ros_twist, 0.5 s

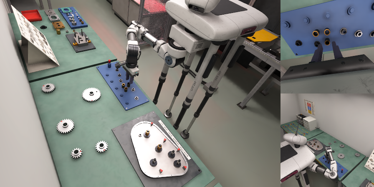R 531 -55 56, 0 -1 -100, 5 -100 1, 32. Base. Camera 1008 650 832, -44 -53 -72, -84 53 13

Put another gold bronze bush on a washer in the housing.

twist: {linear: {x: 0.000, y: -0.002, z: -0.042}, angular: {x: 0.02, y: 0.01, z: 0.02}}
gripper: {position: 0.032}
cmd_vel: {linear: {x: 0.000, y: 0.000}, angular: {z: 0.000}}
